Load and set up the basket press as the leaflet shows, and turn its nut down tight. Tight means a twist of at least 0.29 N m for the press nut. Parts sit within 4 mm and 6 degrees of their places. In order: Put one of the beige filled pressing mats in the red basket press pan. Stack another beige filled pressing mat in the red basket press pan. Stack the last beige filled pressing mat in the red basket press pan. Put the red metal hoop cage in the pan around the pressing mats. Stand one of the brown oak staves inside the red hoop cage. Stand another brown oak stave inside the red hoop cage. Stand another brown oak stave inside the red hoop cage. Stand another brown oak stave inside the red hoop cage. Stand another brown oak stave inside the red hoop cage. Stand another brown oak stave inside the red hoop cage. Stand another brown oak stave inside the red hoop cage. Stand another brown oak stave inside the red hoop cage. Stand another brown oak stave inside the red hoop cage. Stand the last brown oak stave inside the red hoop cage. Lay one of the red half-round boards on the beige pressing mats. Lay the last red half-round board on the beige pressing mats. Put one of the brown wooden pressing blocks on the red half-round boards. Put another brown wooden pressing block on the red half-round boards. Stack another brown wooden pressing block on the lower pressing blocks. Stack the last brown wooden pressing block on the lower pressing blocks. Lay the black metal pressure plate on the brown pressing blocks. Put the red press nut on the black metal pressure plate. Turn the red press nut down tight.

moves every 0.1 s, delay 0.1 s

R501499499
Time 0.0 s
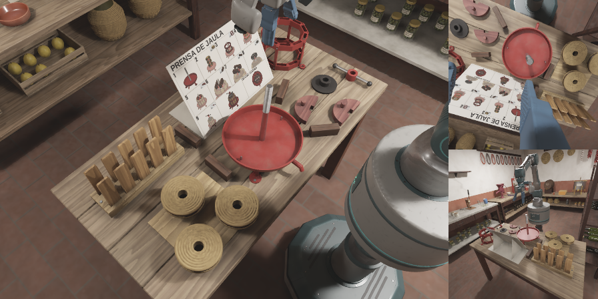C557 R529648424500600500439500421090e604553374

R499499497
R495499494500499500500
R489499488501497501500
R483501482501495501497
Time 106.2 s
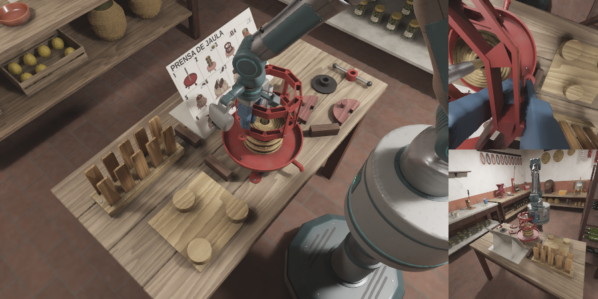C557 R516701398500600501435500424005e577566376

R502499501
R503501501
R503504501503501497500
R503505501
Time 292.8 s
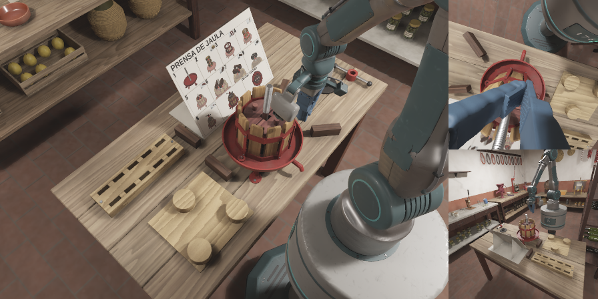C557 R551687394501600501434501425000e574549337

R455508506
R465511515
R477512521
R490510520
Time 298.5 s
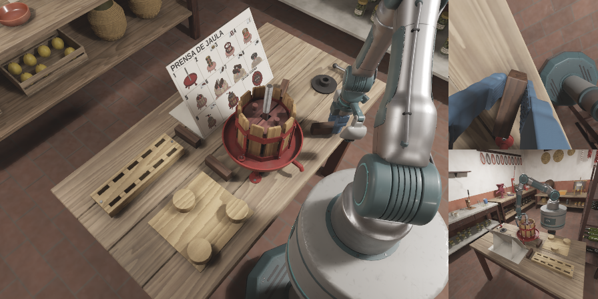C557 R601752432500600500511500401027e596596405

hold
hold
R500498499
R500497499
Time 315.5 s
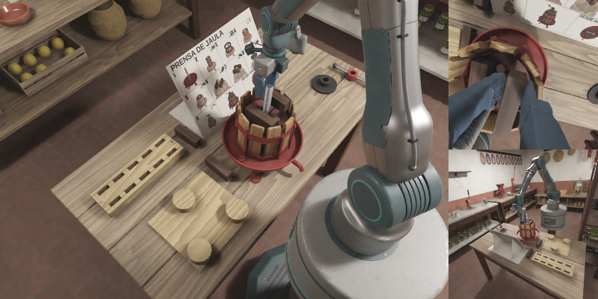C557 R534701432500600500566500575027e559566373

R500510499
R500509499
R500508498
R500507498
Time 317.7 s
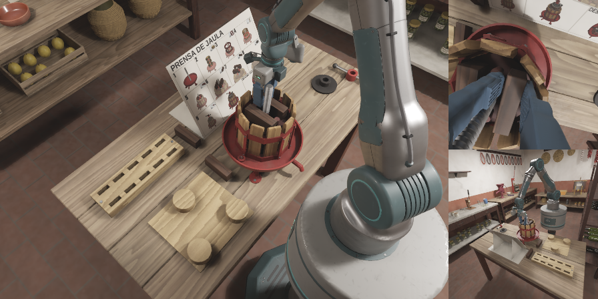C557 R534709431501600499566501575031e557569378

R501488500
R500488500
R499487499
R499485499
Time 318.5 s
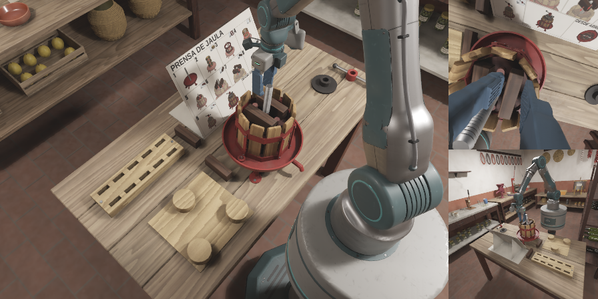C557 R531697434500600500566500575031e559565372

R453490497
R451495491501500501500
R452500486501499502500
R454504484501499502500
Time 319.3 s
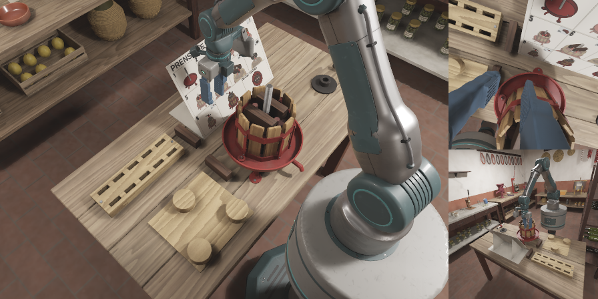C557 R493700426497600502564501577037e542570370

R471538491501499504500
R478542494501498504500
R484545498
R487547501502499503500
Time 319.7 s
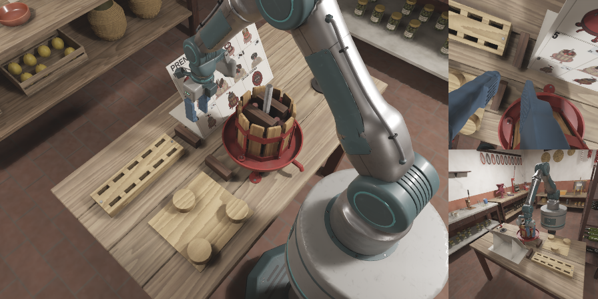C557 R481717422493600503563502578037e531580374

R490549503
R493547503501499503500
R496541503
R499532502501500501500
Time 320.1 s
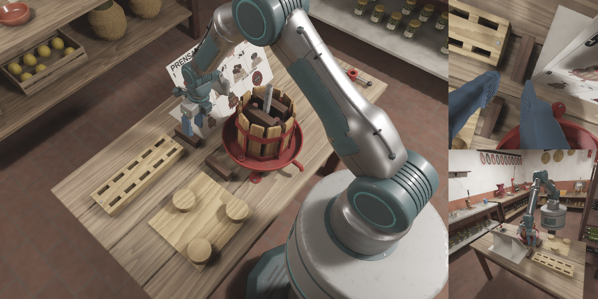C557 R476737424490599503562503579037e522594380

R500522501
R500514500
R500506500
hold
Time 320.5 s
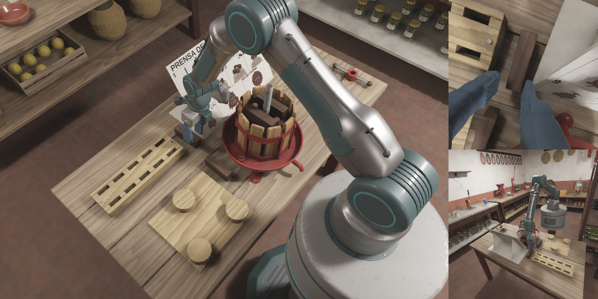C557 R476746424490599504562503579037e519602384

hold
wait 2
R500503500
R500508500
R500512500
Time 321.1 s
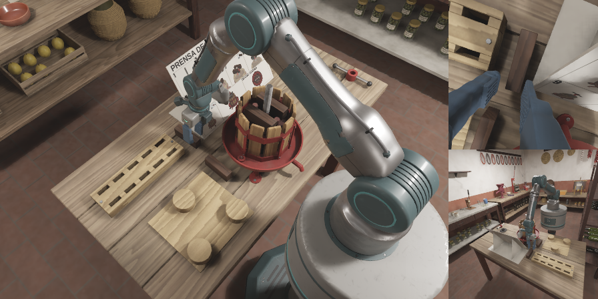C557 R476747424490599504562503579037e519603384

R499512501
R499511500
R498510500
R499509499
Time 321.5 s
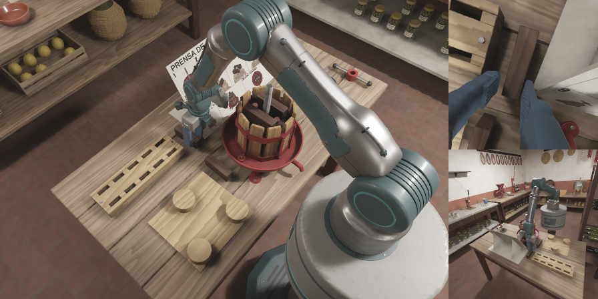C557 R476753425490599504562503579037e517607386

R500507499
R500503500
hold
R500499499
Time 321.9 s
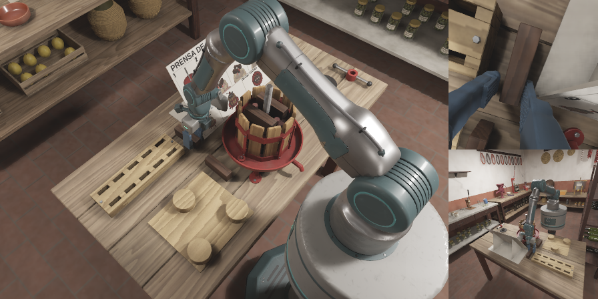C557 R475756425490599504562503579037e516610387

R500498499500500500463
hold
hold
R501499499
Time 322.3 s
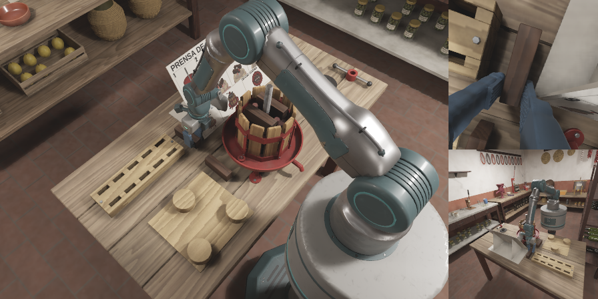C557 R475756425490599504562503579027e516610387

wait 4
R501500499
hold
hold
R502496499
R502492499
R501487499
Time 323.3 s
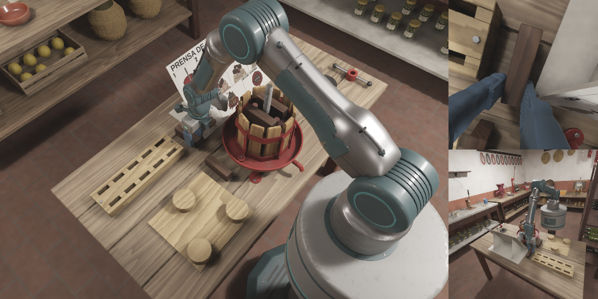C557 R475756425490599504562503579027e516610387

R501485498
R502481498
R502477499
R502472499
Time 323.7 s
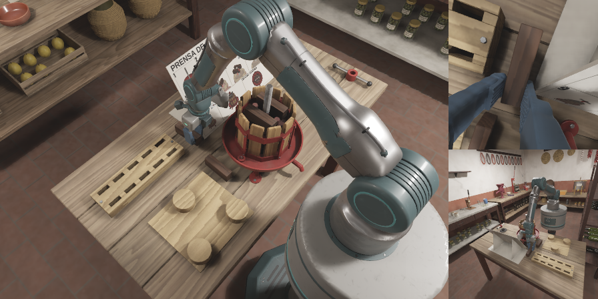C557 R476750425490599504562503579027e518605385

R502471497
R502480497
hold
hold
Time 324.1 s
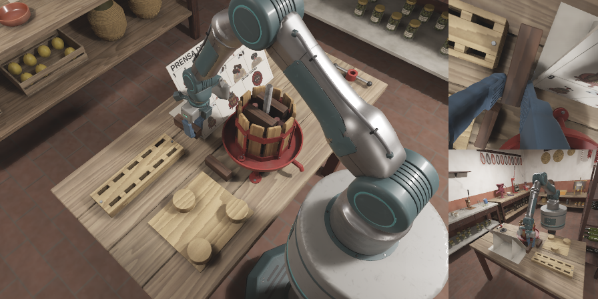C557 R476740424490599504562503579027e521597382

R500499500
hold
hold
R503481498
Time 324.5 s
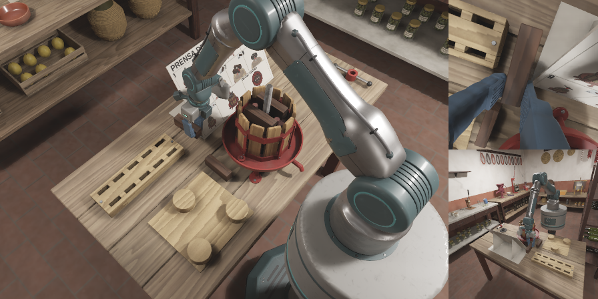C557 R476740424490599504562503579027e521597382

R507464498
R510455499500496500500
R512459500500491500500
R511466501500487500500
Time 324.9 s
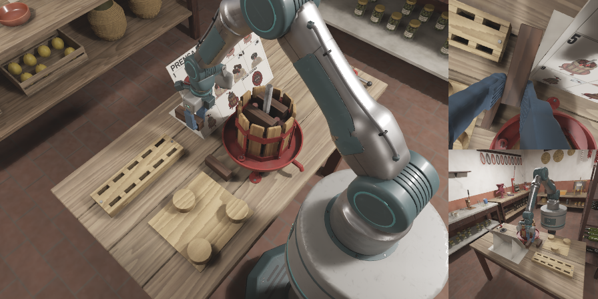C557 R479726424490599504559503581027e526588379

R510473500500484500500
R509477501500484500500
R509479502500484500500
R510481502500484499500
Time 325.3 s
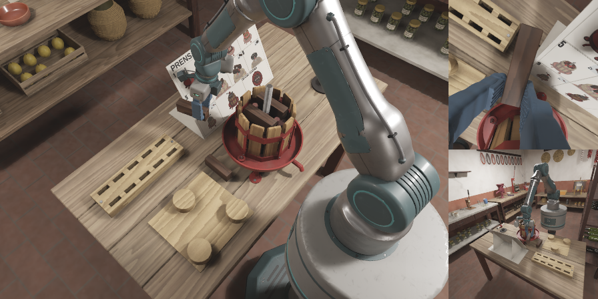C557 R483715425489599502539503592027e532580376

R511481502501484500500
R511483502501484500500
R511484502500484500500
R510485502500484500500
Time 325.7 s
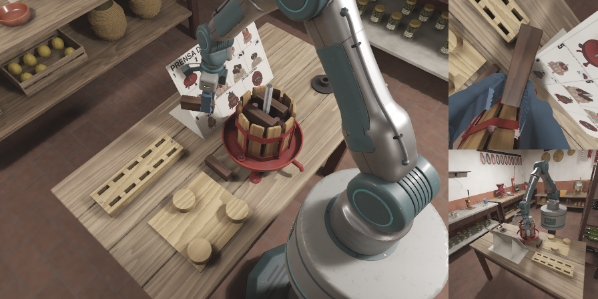C557 R488708426489599500515502599027e537576374

R511485503500484500500
R512485503501484500500
R512486503501484500500
R513487503500485500500
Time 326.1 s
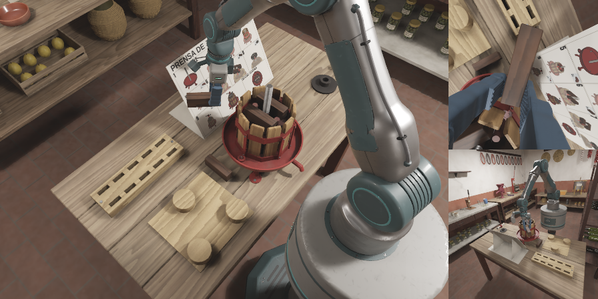C557 R492702428489599498491501600027e541573373

R514488503500485500500
R514489503500484500500
R514489503501484500500
R515489504501484500500
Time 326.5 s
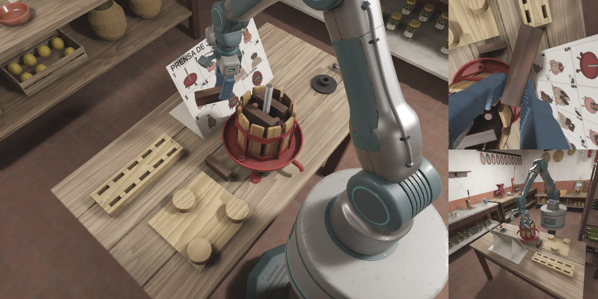C557 R498698430490599496468501595027e545571373

R516489503500484500500
R517489503500484500500
R518489504500484500500
R519490503500484500500
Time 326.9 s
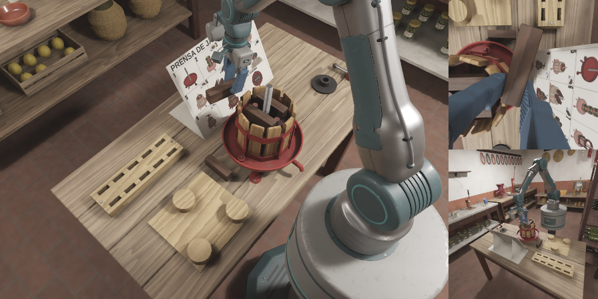C557 R505694432491599494446500584027e549569373

R521492504501485500500
R524494503501486500500
R526496502500487500500
R528500501500491499500
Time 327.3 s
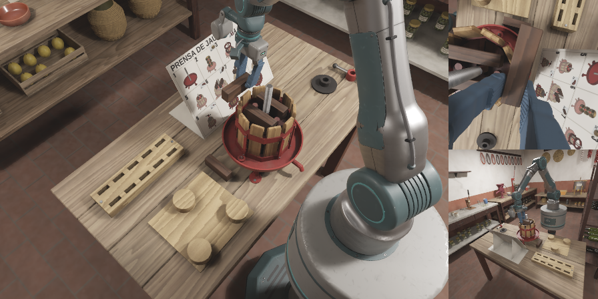C557 R514691434492599493429499570027e553567373

R528503501500496499500
R525506498
R519507495
R514507494
